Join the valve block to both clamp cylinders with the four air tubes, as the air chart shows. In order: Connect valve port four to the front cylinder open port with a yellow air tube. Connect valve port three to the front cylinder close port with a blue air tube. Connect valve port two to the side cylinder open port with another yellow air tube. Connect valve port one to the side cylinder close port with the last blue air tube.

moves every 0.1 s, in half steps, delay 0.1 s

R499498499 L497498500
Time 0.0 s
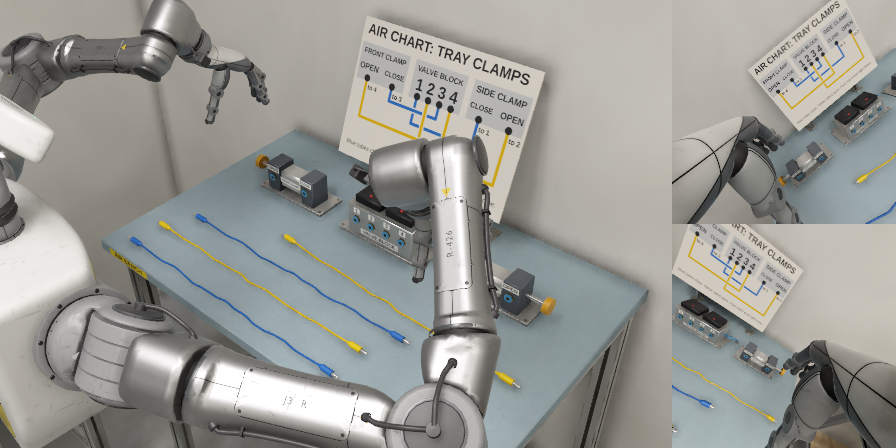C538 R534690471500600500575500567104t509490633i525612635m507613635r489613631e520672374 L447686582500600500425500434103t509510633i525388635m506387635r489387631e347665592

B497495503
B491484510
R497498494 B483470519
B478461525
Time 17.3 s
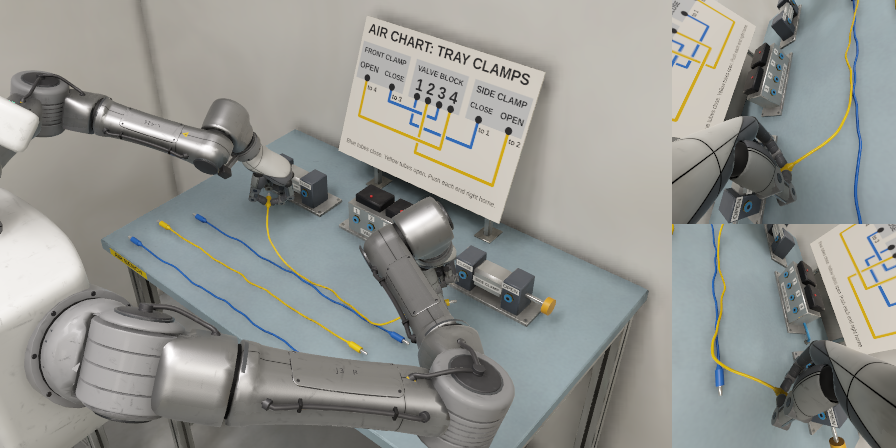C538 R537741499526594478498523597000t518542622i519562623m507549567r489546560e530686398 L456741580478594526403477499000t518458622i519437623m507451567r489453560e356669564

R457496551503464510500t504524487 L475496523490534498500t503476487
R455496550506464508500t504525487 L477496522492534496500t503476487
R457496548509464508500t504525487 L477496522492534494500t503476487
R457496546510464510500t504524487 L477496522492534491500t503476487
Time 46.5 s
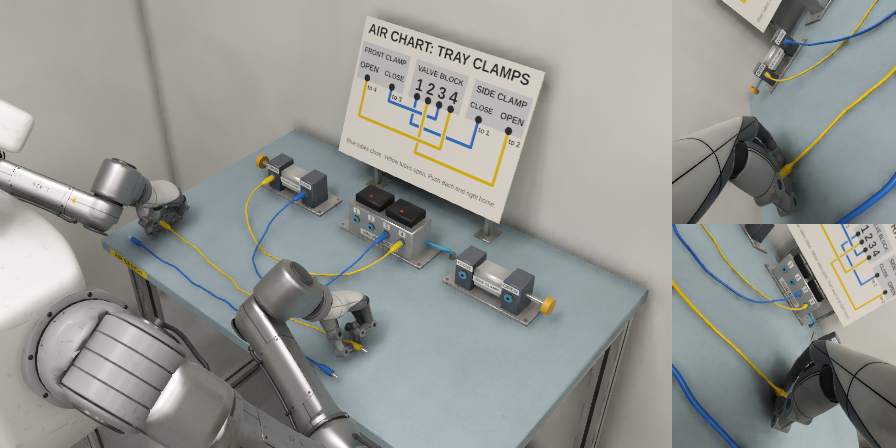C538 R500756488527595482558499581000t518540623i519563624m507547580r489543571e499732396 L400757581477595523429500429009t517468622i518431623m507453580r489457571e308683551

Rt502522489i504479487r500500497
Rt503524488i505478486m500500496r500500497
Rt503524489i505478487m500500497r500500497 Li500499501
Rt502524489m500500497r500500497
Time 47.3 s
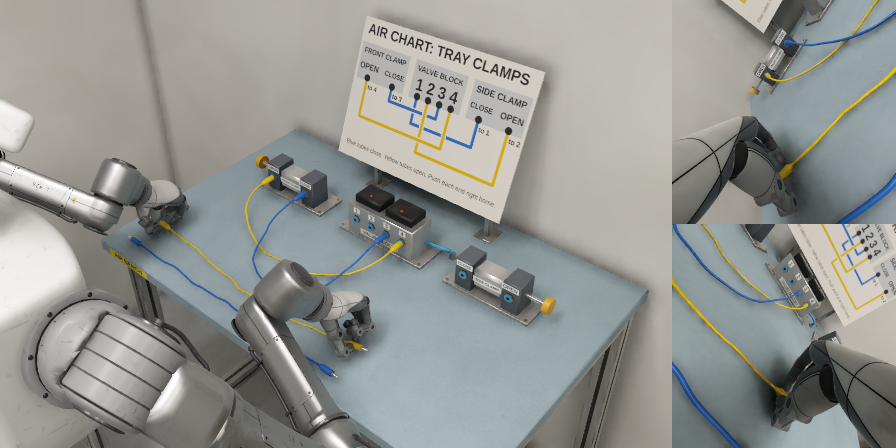C538 R500757487527595481558500581000t518541622i519562622m507547572r489545563e499732396 L400756581477595523429500429010t517468622i518431624m507453580r489457571e308683551

Rt503524488m500500497r500501497 Li499495501
Rt503524488m500501497
Rt503524488r500501499 L500496497
Rt503524488m500501499r500501499 L500484497i499495502
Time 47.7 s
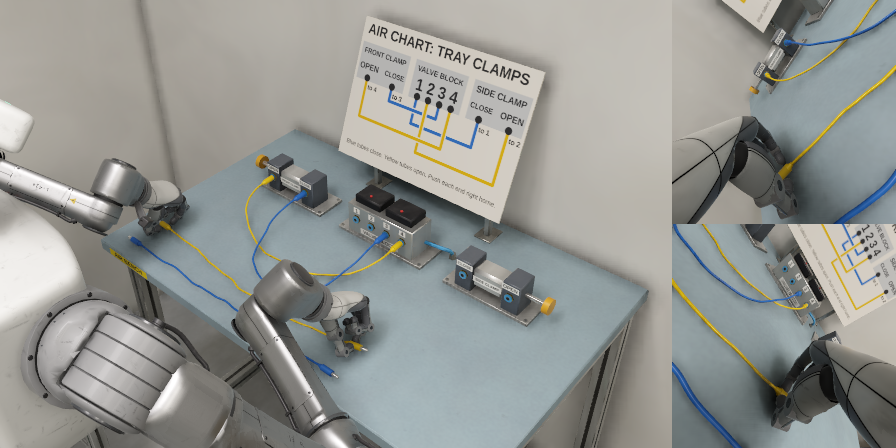C538 R500757487527595481558500581000t518541622i519562622m507548568r489546561e499732396 L399756581477595523429500429012t516469622i518428624m507453580r489457571e308683551

Rt503524488 L502470499
Rt503524488 L500460497i500501499
Rt503524488 L500458497i501503499
Rt503524488 L500462497
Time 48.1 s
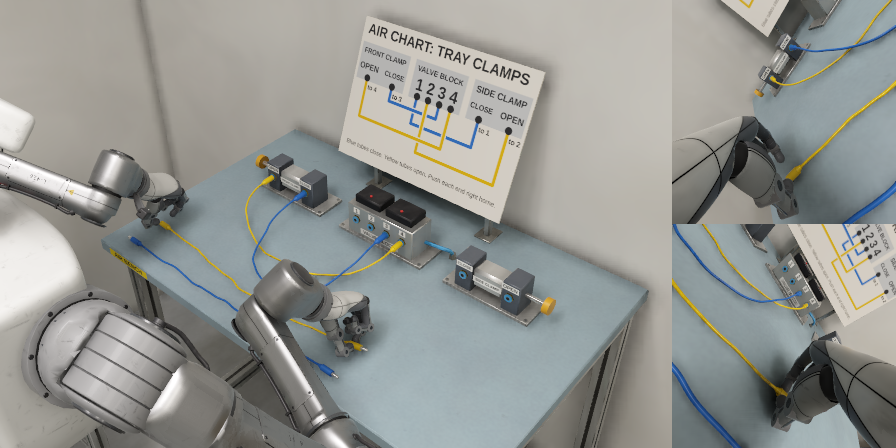C538 R500757488527595481558500581000t518541622i519562622m507548568r489546560e499732395 L400749581477595523429500429013t516470622i518427624m507453580r489457571e307679551

Rt503524488 L502472499
Rt503524488
Rt503524488
Rt503524488 L499498498
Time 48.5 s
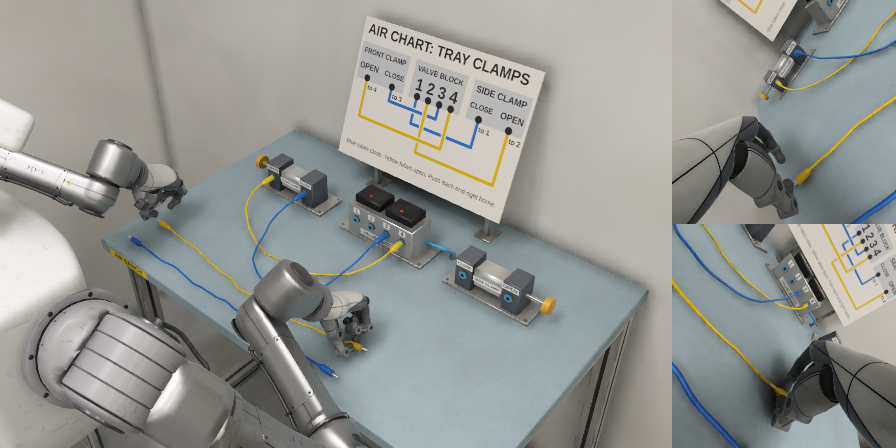C538 R500757488527595481558500581000t518541622i519562622m507548568r489546560e499732395 L400746581477595523429500429013t516470622i518428624m507453580r489457571e307677552

Rt503524488
Rt503524488 L500506497
Rt502524488 L502522499
Rt502524488 L501534502
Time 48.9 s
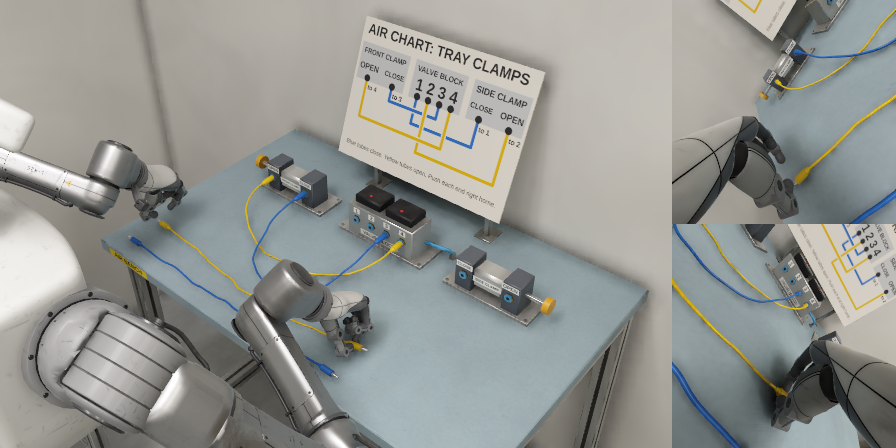C538 R500757488527595481558500581000t518541622i519562622m507548568r489546560e499732395 L400748581477595523429500429013t516470622i518428624m507453580r489457571e307678551

Rt502524488 L500540500e509524498
Rt502524488 L499536498e509522498
Rt502524488 L500528497e506518498
Rt502524488 L500518497
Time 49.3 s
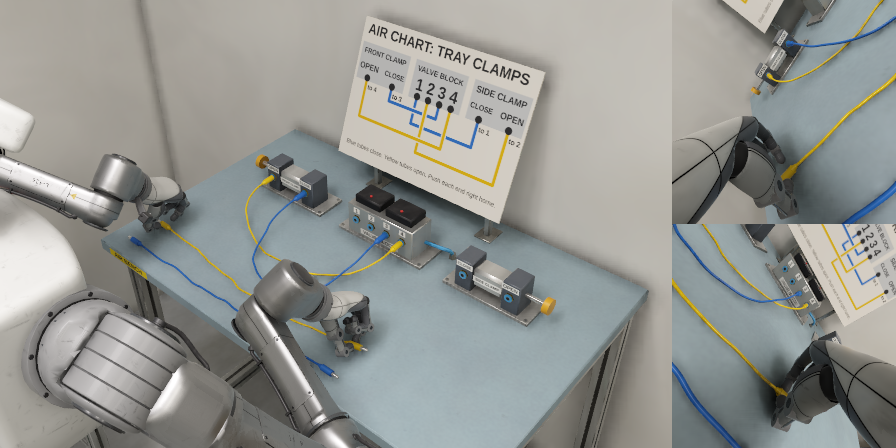C538 R500757488527595481558500581000t518541622i519562622m507548568r489546560e499732395 L399756582477595523429500429013t516470622i518428624m507453580r489457571e308682551

Rt502524488
Rt502524488
Rt502524488
Rt502524488
Rt502524488 Lt501497500i500503501
Rt502524488 Lt501495500i500504501
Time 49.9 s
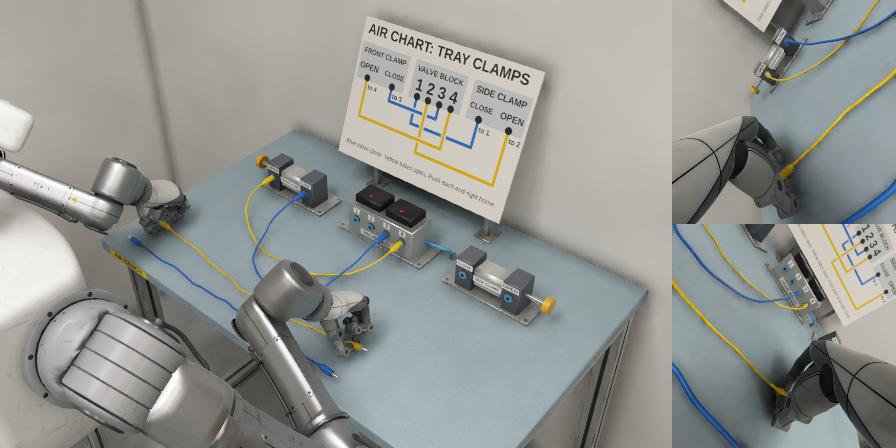C538 R500757488527595481558500581000t518541622i519562622m507548568r489546560e499732395 L400757582477595523429500429012t516469622i518429623m507453580r489457571e308683551

Rt502524488 Lt501495500
Rt502524488 Lt501495500i501505500
Rt502524488 Lt501495500i501505500
Rt502524488 Lt501495500i501505500
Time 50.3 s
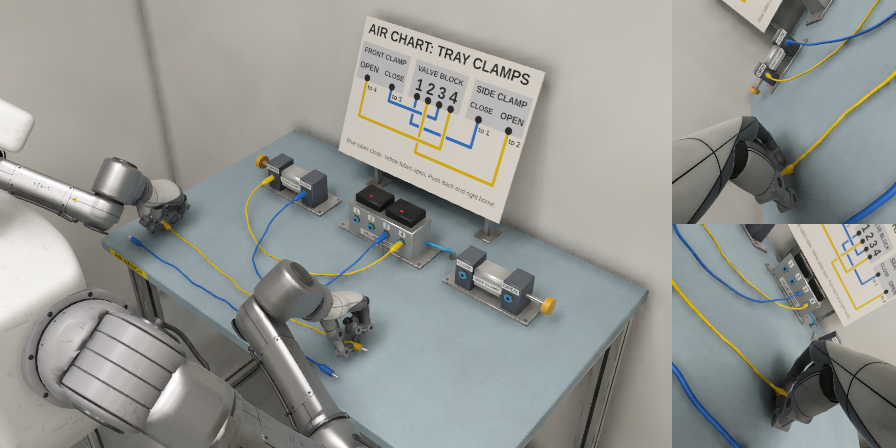C538 R500757488527595481558500581000t518541622i519562622m507548568r489546560e499732396 L400756582477595523429500429003t517463622i518432624m507453580r489457571e308683551

Rt502524488 Lt501495500i501505500
Rt502524488 Lt501495500i500504500
Rt502524488 Lt500499500i499500500
Rt502524488 Lt501491496i501509496m500500499r500500499
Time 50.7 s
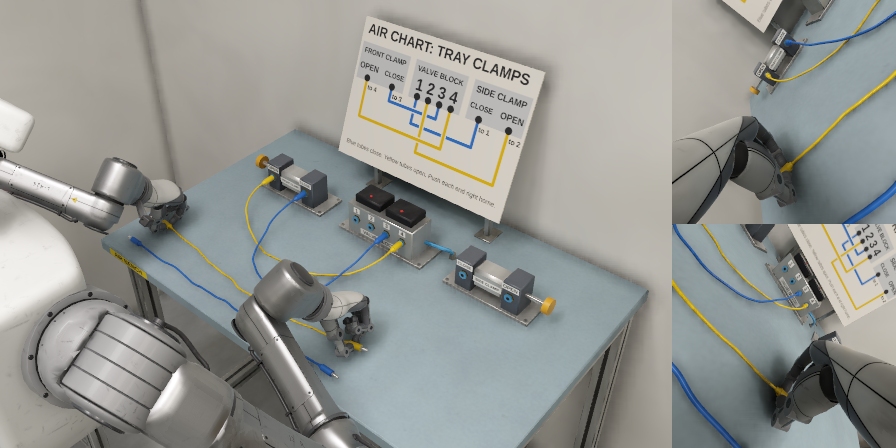C538 R500757488527595481558500581000t518541622i519562622m507548568r489546560e499732396 L400756582477595523429500429000t518459623i518435623m507453580r489457571e308683551

Rt502524488 Lt502482492i504518491m500500496r500500497
Rt502524488 L499504498t503476487i505523486
Rt502524488 Lt503476488i503522487m500500497r500500497
Rt502524488 Lt502476488i500522487m500500497r500500497
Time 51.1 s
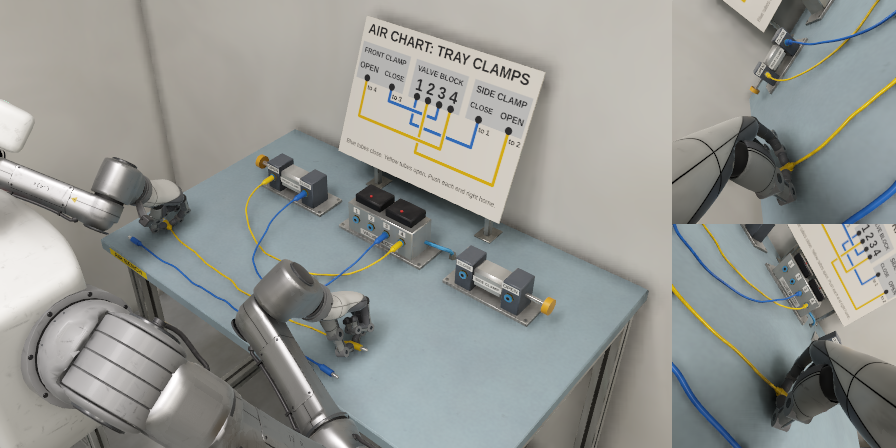C538 R500757488527595481558500581000t518541622i519562622m507548568r489546560e499732396 L400757582477595523429500429000t518458622i520437622m507453576r489457568e308683551

Rt502524488 Lt503476488m500500497r500500497
Rt502524488 Lt503475488m500500497r500499497
Rt502524488 Lt503476488m500500497r500499497
R500498497t502524488 L497496497t503476488m500500497r500499497
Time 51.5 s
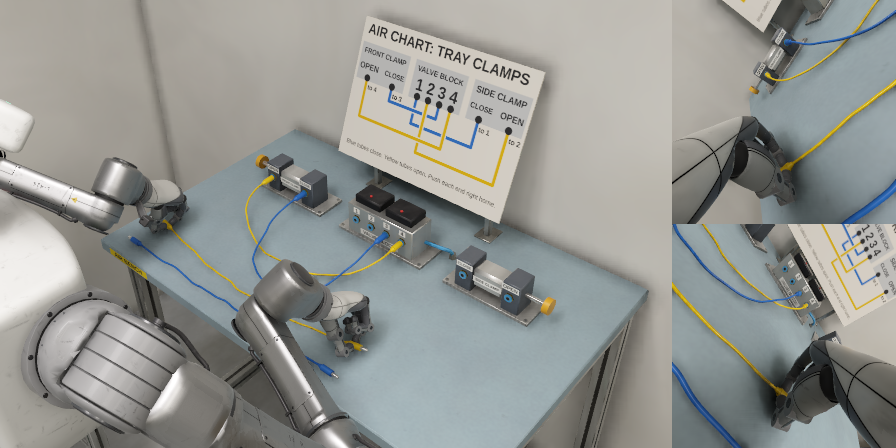C538 R500757488527595481558500581000t518541622i519562622m507548568r489546560e499732396 L400757582477595523429500429000t518458622i520437622m507453572r489456564e308683551

R500488497t502524488 L500486497t503476488m500500497r500499497
R499470498t502522490i504480489 L500466497t503476488m500499497
R497450497t501517492i503485492m500501499 L500444497t502481491i502518491r500499498
R506440498498494501500t500511495i502490495r500501499 L514434491500506503500t502486494i501513494m500499498r500499498
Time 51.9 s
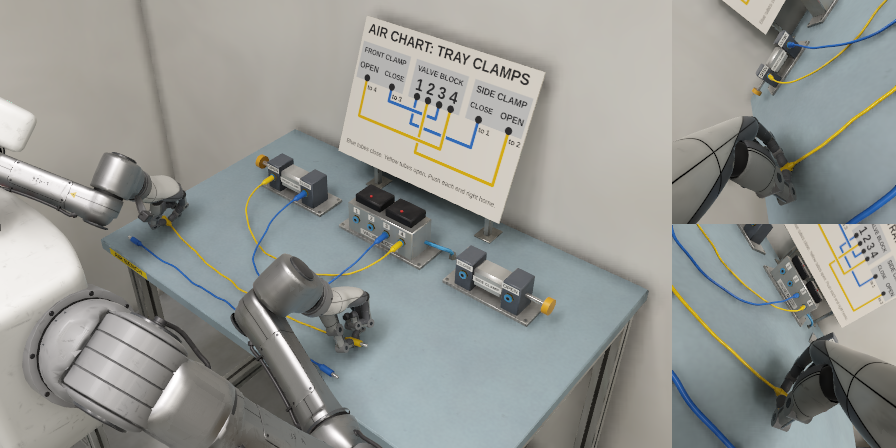C538 R500751488527595481558500581000t518541622i519562623m507549568r489546560e499731397 L400750582477595523429500429000t518457622i521437623m507452568r489454561e307679551

R522442498495484504500t500512495i502489495r500501500e536466509 L537440482497518505500t501490496i499510496
R536456499491476505500t500511496i502491496e546458499 L561456476495526509500i499510495r500499500
R544474500489472506500t500512495i502489495m500499500r500500501 L575478472493532511500t502489495
R546488499488468507500t500515493i502487493m500499501 L580492468490534510500
